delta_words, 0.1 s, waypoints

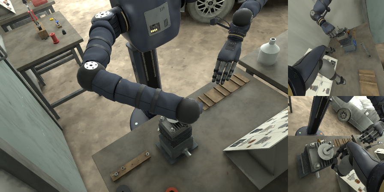R 53 688 473, 0 100 -1, 24 1 97, 0, tips 19 36 105, 19 57 108, 7 45 70, -10 41 63, -22 40 57. L 215 646 668, -14 98 -13, 50 18 85, 96, tips 15 14 122, 21 -109 123, 4 -109 124, -13 -109 121, -28 -107 100. Base. Camera 894, -12 74 66, 99 16 0

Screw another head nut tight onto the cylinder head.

R down 2 near 1 tipleft 1 open 6t494496501i503505501m500500499r500500500l501500499 L down 1 near 1 tipaway 0t500500500i500500500r500500500l500499500 B500500500
